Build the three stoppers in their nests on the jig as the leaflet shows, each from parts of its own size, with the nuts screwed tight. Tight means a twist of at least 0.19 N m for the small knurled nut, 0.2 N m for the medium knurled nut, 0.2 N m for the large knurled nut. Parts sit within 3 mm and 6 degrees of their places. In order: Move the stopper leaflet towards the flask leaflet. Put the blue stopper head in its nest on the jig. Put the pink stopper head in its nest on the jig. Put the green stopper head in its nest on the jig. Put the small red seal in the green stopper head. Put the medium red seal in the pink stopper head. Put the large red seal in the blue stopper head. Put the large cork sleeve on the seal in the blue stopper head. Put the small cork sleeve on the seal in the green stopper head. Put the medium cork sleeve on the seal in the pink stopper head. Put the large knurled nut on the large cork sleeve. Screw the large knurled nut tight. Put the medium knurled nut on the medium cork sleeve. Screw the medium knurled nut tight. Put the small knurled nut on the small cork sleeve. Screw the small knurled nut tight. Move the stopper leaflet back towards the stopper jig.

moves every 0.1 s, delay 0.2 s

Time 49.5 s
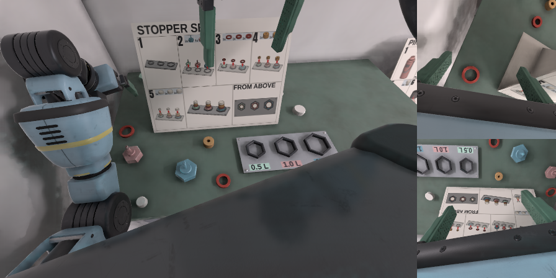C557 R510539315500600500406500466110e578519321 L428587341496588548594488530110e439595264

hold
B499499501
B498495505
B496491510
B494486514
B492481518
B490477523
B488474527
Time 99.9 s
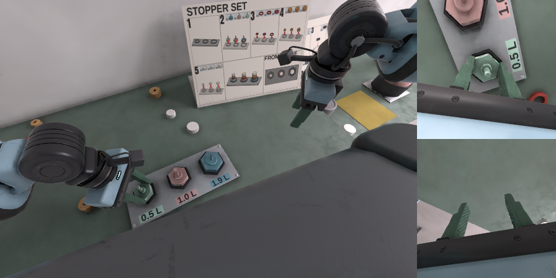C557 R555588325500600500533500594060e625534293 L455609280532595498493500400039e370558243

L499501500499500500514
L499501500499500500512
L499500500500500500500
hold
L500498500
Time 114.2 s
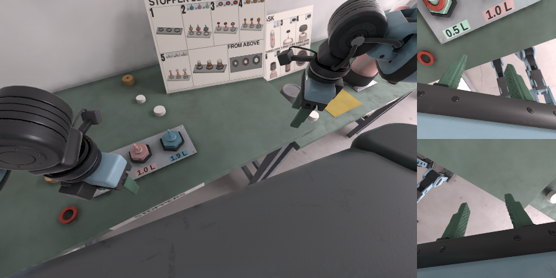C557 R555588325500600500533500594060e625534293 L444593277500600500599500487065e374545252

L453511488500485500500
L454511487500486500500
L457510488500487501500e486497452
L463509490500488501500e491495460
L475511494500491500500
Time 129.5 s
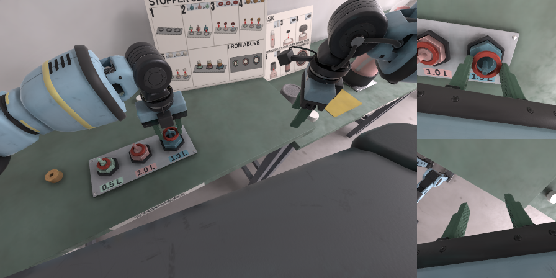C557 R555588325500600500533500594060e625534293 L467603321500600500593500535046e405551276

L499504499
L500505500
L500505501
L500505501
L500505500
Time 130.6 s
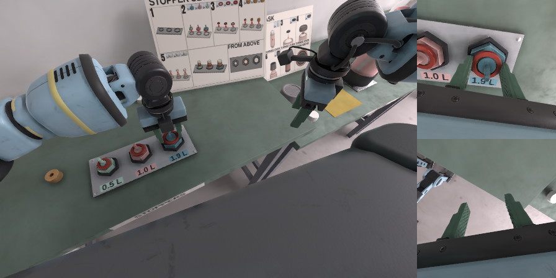C557 R555588325500600500533500594060e625534293 L467607321500600500593500535046e404553275

hold
hold
hold
L500495500
L500485500
L500474500
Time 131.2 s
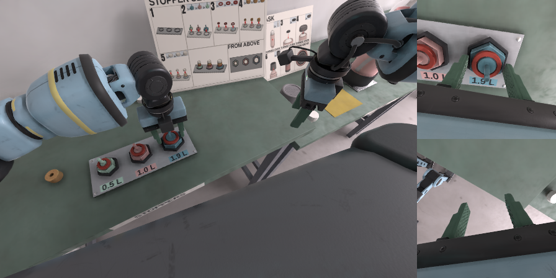C557 R555588325500600500533500594060e625534293 L467607321500600500593500535060e404553275

L500466501e500479502
L500467502
L500475501
L500486500
hold
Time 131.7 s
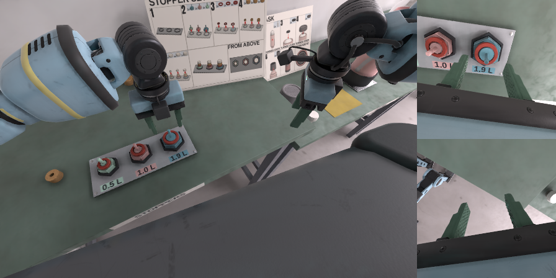C556 R555588326500600500533500594060e625534293 L467593321500600500593500536060e404545276

hold
hold
B502501496
B506503486
B511506471
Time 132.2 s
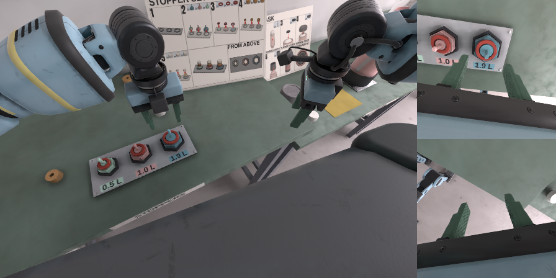C556 R555588326500600500533500594060e625534293 L467590321500600500594500535060e404543276

B516508456
B521510444
L500500501 B525512436
B527512431
B527512429
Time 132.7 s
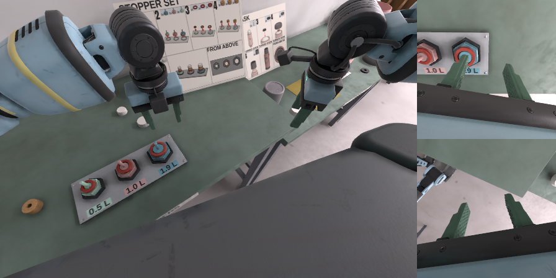C556 R555588326500600500533500594060e624534295 L467590321500600500593500535060e404543273

B526512431
B523511438
B520509448
B515507459
B510505473
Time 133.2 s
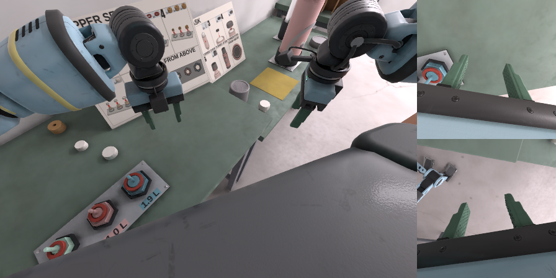C557 R555588325500600500533500594060e624534294 L467590321500600500593500535060e404543274

B504503488
hold
hold
hold
hold
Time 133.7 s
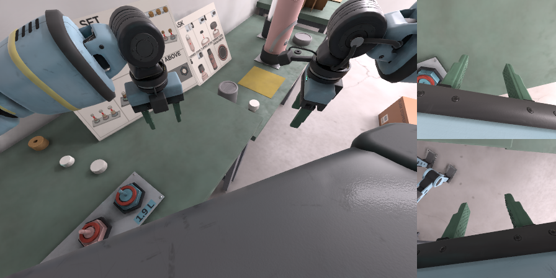C556 R555588326500600500533500594060e625534293 L467590321500600500593500535060e405543277

hold
hold
hold
L490500499500500500506
L479501498
L468503499
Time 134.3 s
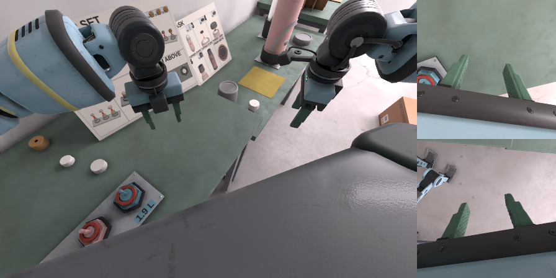C556 R555588326500600500533500594060e625534293 L467590321500600500593500535060e405543277

L459504500
L454505499
L452507499
L451507499e472500478
L450505499
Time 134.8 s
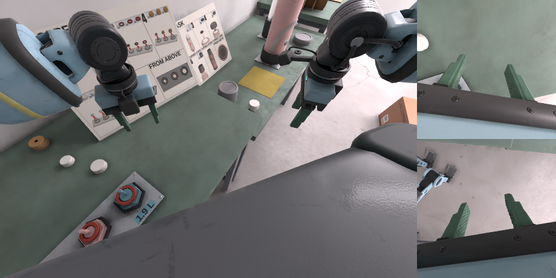C557 R555588326500600500533500594060e625534293 L448591321500600500593500536066e392545269

L450502499
L449502498
L450503498
L451505498
L450505499e485499480
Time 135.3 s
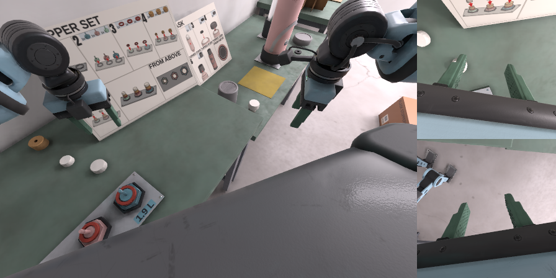C557 R555588325500600500533500594060e625534293 L421593320500600500594500535066e378546257

L448504500e487496482
L448502500
L449503499
L450504500
L450505500
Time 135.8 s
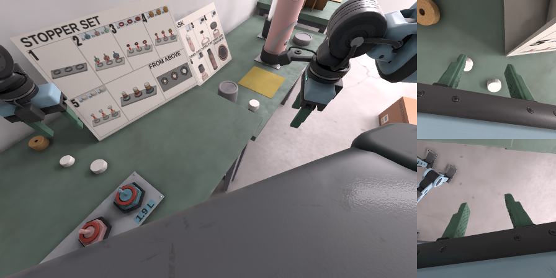C557 R555588326500600500533500594060e625534293 L393596320500600500594500535066e370546246

L454506499
L460508498
L472510499e499500499
L485511500
L494507501
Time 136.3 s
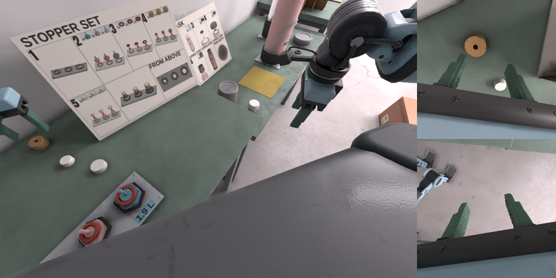C557 R555588325500600500533500594060e625534293 L367599319500600500594500535066e368547243

hold
hold
hold
L500508501
L499515501
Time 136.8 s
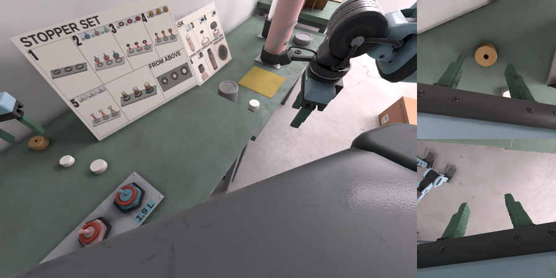C557 R555588325500600500533500594060e625534293 L363602320500600500594500535066e368547243

L498521500
L498522499
L499518500
L500512501
hold
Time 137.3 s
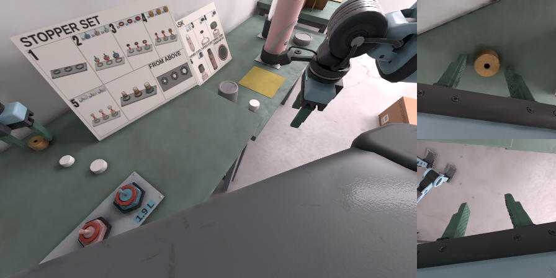C557 R555588325500600500533500594060e625534293 L362611320500600500593500535066e368551243

hold
L500500500500500500466
hold
L500501500
hold
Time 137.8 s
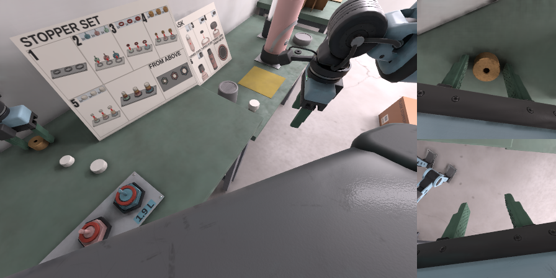C557 R555588325500600500533500594060e625534293 L362613320500600500594500535052e369552243

hold
hold
L501491499
L504481498
L515472493
L529469486e491486485
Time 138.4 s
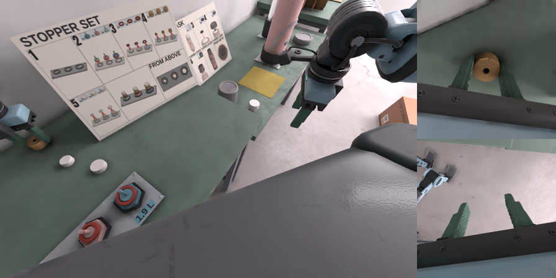C557 R555588325500600500533500594060e625534293 L363610320500600500593500535041e369552243

L539475480e490488482
L545484476e491493482
L549492475
L549494476
L548495477
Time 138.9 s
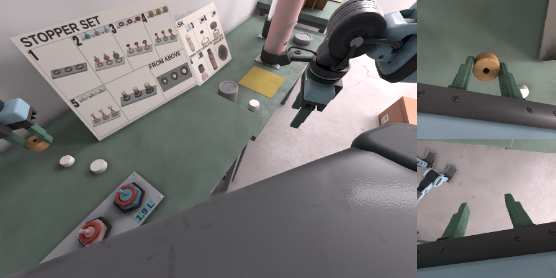C557 R555588326500600500533500594060e625534293 L381598310499600500594501535041e364546236

L548492478
L550493478
L550494476
L549495475e504497510
L547495475
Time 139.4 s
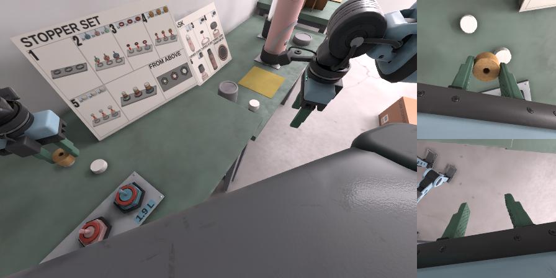C557 R555588326500600500533500594060e625534293 L408595297499600500594501535041e363546234

L547493474
L547493473
L545495475
L540499478
L528504486
